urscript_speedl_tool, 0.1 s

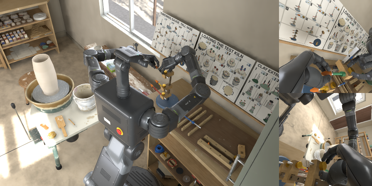R 179 1003 1326, -13 89 43, -96 -1 -27, 25, tips 15 27 124, 24 67 125, 7 69 125, -10 40 63, -21 39 57. L 117 1032 1423, 49 34 -80, -86 0 -52, 8, tips 15 -36 125, 24 -57 125, 6 -59 126, -10 -43 56, -22 -42 51. Base. Camera 1315, 0 67 74, 100 0 0

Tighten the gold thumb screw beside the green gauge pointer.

speedl(in_tool([0.003, 0.003, -0.004, -0.01, 0.01, -0.05]), a=5) # right
rq_move(201) # right
set_thumb([0.001, 0.016, 0.000]) # right
set_index([0.002, -0.014, 0.001]) # right
set_middle([0.000, 0.000, 0.000]) # right
set_ring([0.000, 0.000, 0.000]) # right
set_little([0.000, 0.000, 0.000]) # right
speedl(in_tool([0.001, 0.003, 0.000, 0.00, 0.00, 0.00]), a=5) # left
rq_move(255) # left
set_thumb([0.000, 0.000, 0.000]) # left
set_index([0.000, 0.000, 0.000]) # left
set_middle([0.000, 0.000, 0.000]) # left
set_ring([0.000, 0.000, 0.000]) # left
set_little([0.000, 0.000, 0.000]) # left
set_base([0.000, 0.000, 0.00])
